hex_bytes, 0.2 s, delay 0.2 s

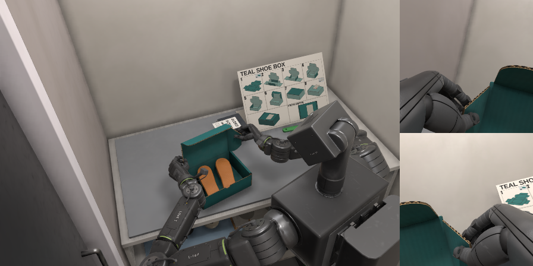R 58 1002 1091, -88 41 25, 10 -37 92, 0, tips 15 33 103, 17 47 105, 4 41 103, -9 38 100, -22 42 91. L -154 1004 969, 17 41 90, 86 38 -33, 0, tips 16 -34 103, 18 -49 105, 3 -41 104, -9 -38 100, -23 -43 92. Base. Camera 1203, -6 67 74, 100 9 0

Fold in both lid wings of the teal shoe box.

81B7BB7FF8477E1835F0B7FA7DC8057FC82B8088048168058008247FF8008257FF81B83E8017927FD7DFF017FD8248078067CF8067FB7E27FA8007DC7FF8027DB7FF800800800
